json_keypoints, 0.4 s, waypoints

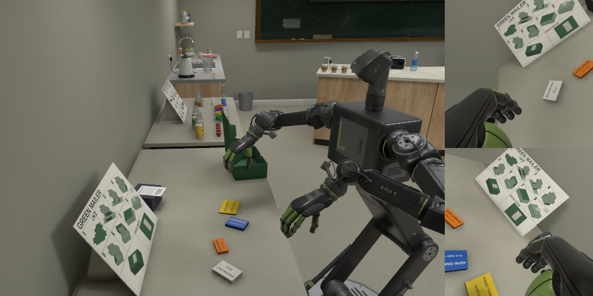R 463 -217 994, 11 1 -99, 99 12 11, 66, tips 15 6 125, 21 87 126, 4 87 125, -12 87 121, -26 83 111. L 443 251 1004, 12 -1 -99, -98 14 -12, 70, tips 15 -4 125, 21 -89 126, 4 -89 126, -13 -90 122, -27 -92 108. Base. Camera 904 994 1610, -27 -89 -38, -95 30 -1
{"right": {"points": [450.3, -218.4, 1113.0, 420.4, -221.8, 989.1, 505.5, -211.5, 998.3], "thumb": [15.4, 6.0, 124.5], "index": [20.8, 87.3, 125.6], "middle": [3.9, 87.0, 125.4], "ring": [-12.4, 86.7, 121.4], "little": [-26.3, 83.0, 110.8]}, "left": {"points": [428.6, 252.4, 1123.1, 399.0, 256.8, 998.5, 487.5, 244.4, 1009.6], "thumb": [15.3, -4.1, 124.5], "index": [20.8, -89.1, 125.7], "middle": [3.9, -89.1, 125.7], "ring": [-12.6, -90.0, 121.7], "little": [-27.1, -91.7, 108.3]}, "base": [0.0, 0.0, 0.000]}

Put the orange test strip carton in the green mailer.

{"right": {"points": [501.3, -138.7, 1089.6, 475.0, -138.8, 967.3, 545.1, -134.0, 972.6], "thumb": [15.9, 19.2, 123.6], "index": [20.8, 78.5, 125.2], "middle": [3.9, 79.4, 125.0], "ring": [-12.4, 83.0, 121.4], "little": [-27.4, 84.1, 109.0]}, "left": {"points": [428.6, 253.1, 1122.8, 399.3, 257.4, 998.2, 487.7, 245.0, 1009.4], "index": [20.8, -88.9, 125.7], "middle": [3.8, -89.0, 125.7], "ring": [-12.7, -90.1, 121.7], "little": [-27.1, -91.9, 108.3]}, "base": [-0.2, 0.0, 0.000]}
